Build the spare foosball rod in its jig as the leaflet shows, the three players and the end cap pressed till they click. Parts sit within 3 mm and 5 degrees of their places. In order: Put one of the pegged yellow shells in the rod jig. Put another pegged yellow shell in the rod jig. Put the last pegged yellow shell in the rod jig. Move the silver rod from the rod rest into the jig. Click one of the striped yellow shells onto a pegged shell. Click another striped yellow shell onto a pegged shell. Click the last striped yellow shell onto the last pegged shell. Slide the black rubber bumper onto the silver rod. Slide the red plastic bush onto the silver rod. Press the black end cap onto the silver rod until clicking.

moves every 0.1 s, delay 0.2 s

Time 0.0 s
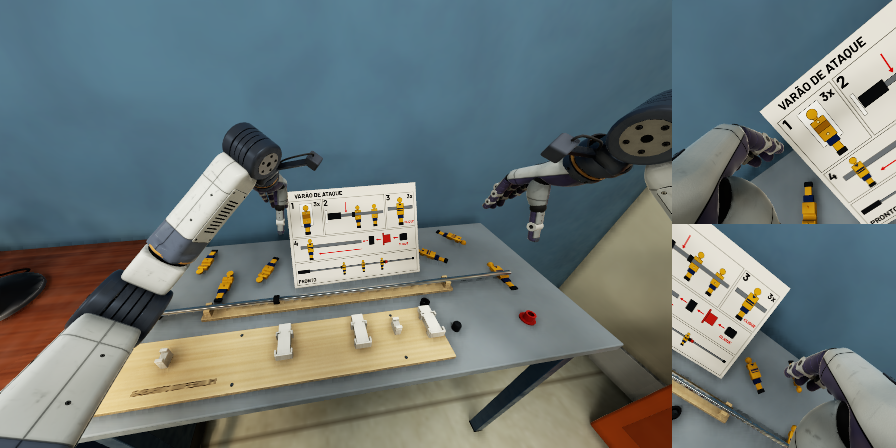C535 R590563346500600500487500599096t515488623i521606624m504606625r487607622l472604602e634568274 L467577371500600500513500401096t515512623i521394624m504394625r487393622l472396602e418578304

hold
Lm500502500
Li498500500m500519499r500511501l500502501
Li496500500m500544485r500542494l502524507
Li495500500m501554462r502563467l506554496
Lm502540457r503550448l507560468
Li498500500m502516470l505537455
Lm501504488l501510466
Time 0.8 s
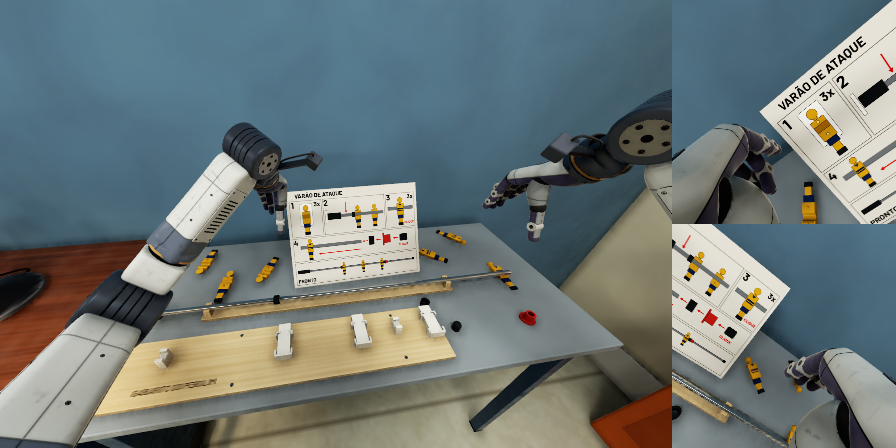C535 R590563346500600500487500599096t515488623i521606624m504606625r487607622l472604602e634568274 L467577371500600500513500401080t515512623i517394624m504440608r488439612l474425609e418578304

Lm500501494l500500486
Lm500500495r500499495l500499494
Rm500498500
Ri498500500m500481499r500489501l500498501 Lm500500499r500500498
Ri496500500m500456485r500458494l502476507 Lr500500499
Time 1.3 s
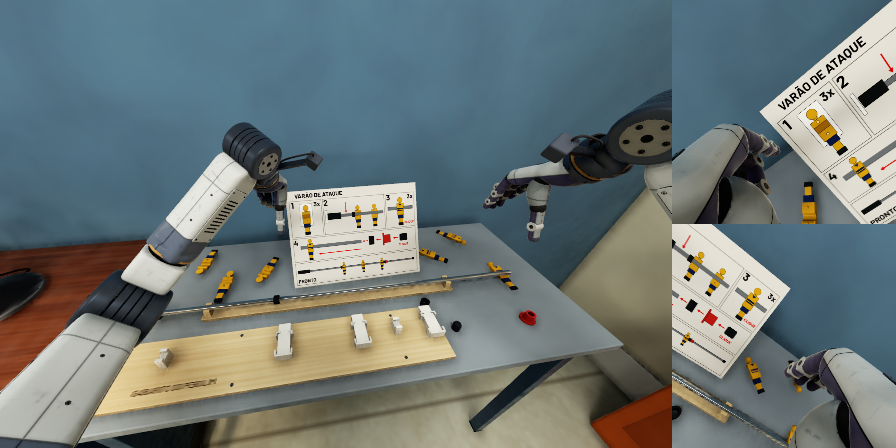C535 R590563346500600500487500599096t515488623i521606624m504606625r487607622l472604602e634568274 L467577371500600500513500401072t515512623i515394624m506456575r490460568l478461561e418578304

Ri495500500m502446462r502437467l506446496
Rm502460457r503451448l507440468
Ri498500500m502484470l505463455
Rl501490466
Rm500499494l500500486
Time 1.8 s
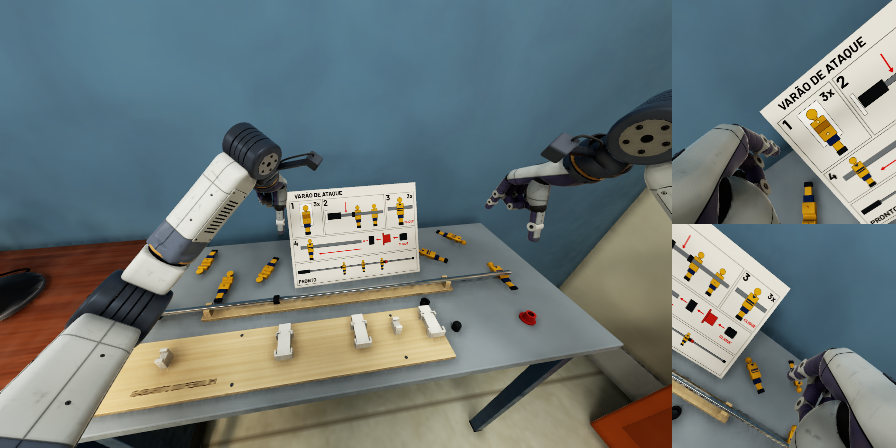C535 R590563346500600500487500599073t515488623i516604624m505547590r489542589l477549596e634568274 L467577371500600500513500401072t515512623i515394624m506456575r490460566l479461560e418578304

Rm500500496r500500495l500501494
Rm500500497 B500502495
B500507481
B500514463
B499520447
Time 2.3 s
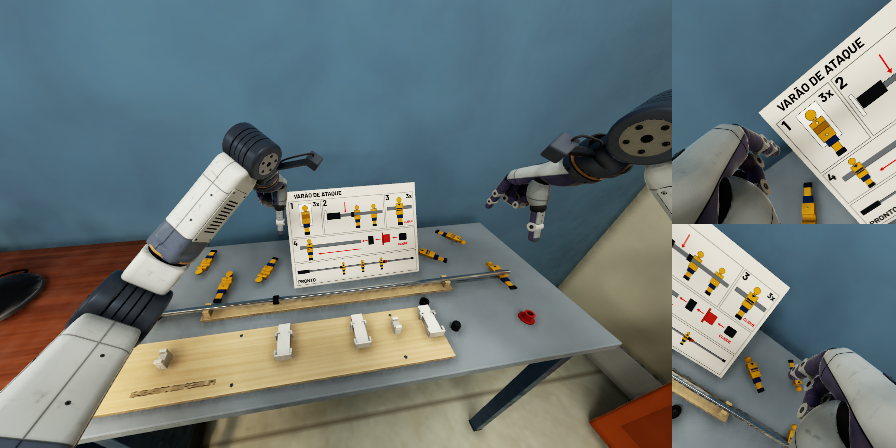C535 R590563346500600500487500599072t515488623i515606624m506544575r490540567l479539560e634568275 L467577371500600500513500401072t515512623i515394624m506456575r490460566l479461560e418578303

B498524437
B498526433
B497524435
B496520444
B496515458
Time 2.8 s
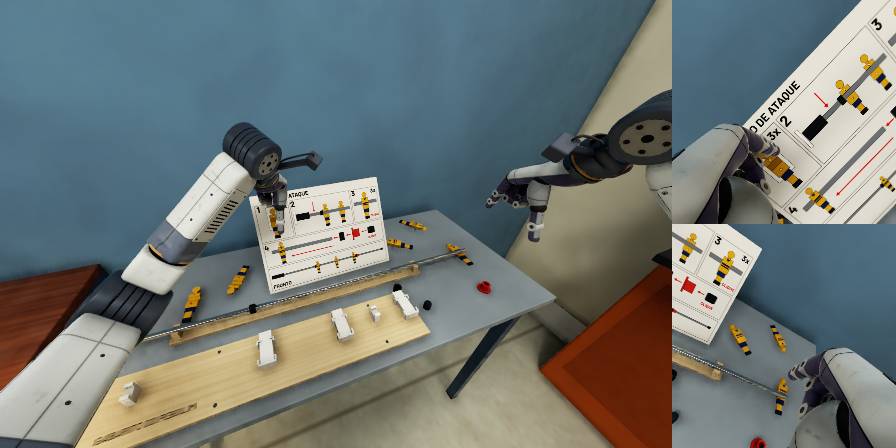C535 R590563346500600500487500599072t515488623i515606624m506544575r490540566l479539560e634568278 L467577371500600500513500401072t515512623i515394624m506456575r490460566l479461560e417578303

B497508477
hold
hold
hold
hold
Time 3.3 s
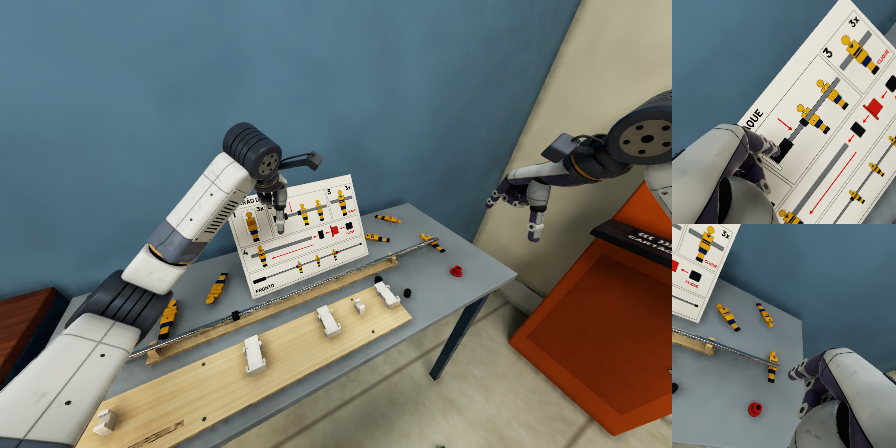C535 R590563346500600500487500599072t515488623i515606624m506544575r490540566l479539560e634568274 L467577371500600500513500401072t515512623i515394624m506456575r490460566l479461560e418578304

hold
hold
hold
hold
L489508491500506500500t500495501i500505501
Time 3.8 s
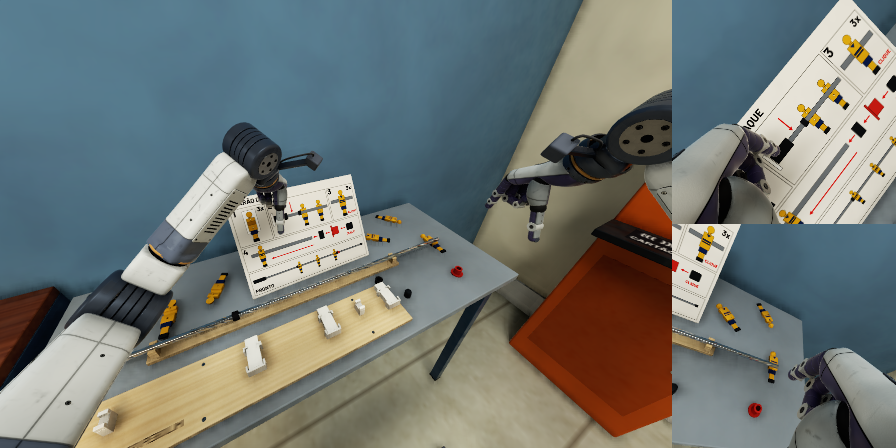C535 R590563346500600500487500599072t515488623i515606624m506544575r490540566l479539560e634568274 L467577371500600500513500401072t515512623i515394624m506456575r490460566l479461560e418578304

L475517481500513500500t500488501i500511501
L458527471500520500500t500487501i500513501
L449531467500524500500t500487500i500514500
L445535464500527500500t500488500i500513500
L445537464499528500500t500488500i500506500
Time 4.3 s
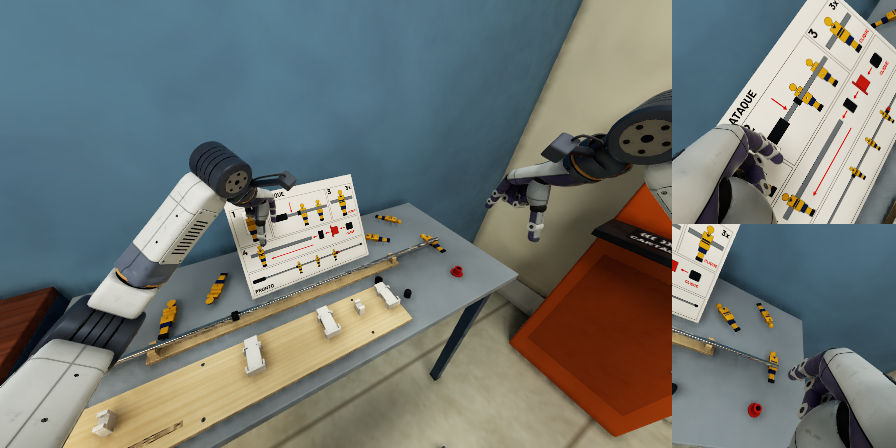C535 R590563346500600500487500599072t515488623i515606624m506544575r490540566l479539560e634568274 L459583364500600500498500400055t515501624i515406625m506456575r490460566l479461560e407585297

L444538467499529499500t500490500i500510500m500500499r500500499l500500499
L442538472499529499500t500497500i500504500m500500499r500499500l501500500
L439538477500528499500t500491499i500511499r500500499l500500499
L437537480500528500500t501477496i502522496m500500497r500500497l500500498
L435535484500527500500t500501500i500498500m500500501r500500501l500500501
